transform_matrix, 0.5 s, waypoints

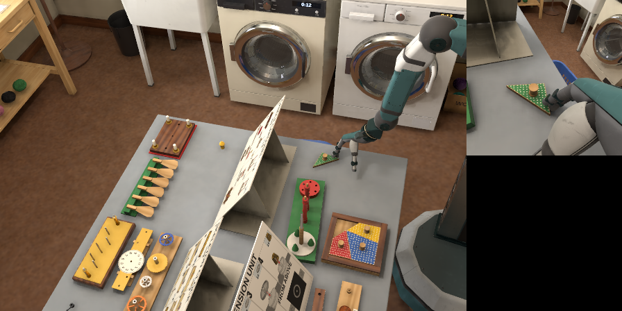R 161 -531 839, 52 -6 -85, -59 -75 -30, 96, tips 15 -11 123, 24 103 125, 6 105 126. Base. Camera 1280 -290 2218, -55 -35 -76, -43 90 -10
matrix: 0.623 -0.586 0.518 0.161 -0.657 -0.751 -0.060 -0.531 0.424 -0.303 -0.853 0.839; gripper: 0.096; thumb: 0.015 -0.011 0.123; index: 0.024 0.103 0.125; middle: 0.006 0.105 0.126
base: 0.000 0.000 0.000

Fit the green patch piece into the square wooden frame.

matrix: 0.670 -0.534 0.515 0.191 -0.599 -0.799 -0.050 -0.532 0.439 -0.275 -0.856 0.854; gripper: 0.093; thumb: 0.015 -0.007 0.124; index: 0.024 0.100 0.125; middle: 0.006 0.101 0.126
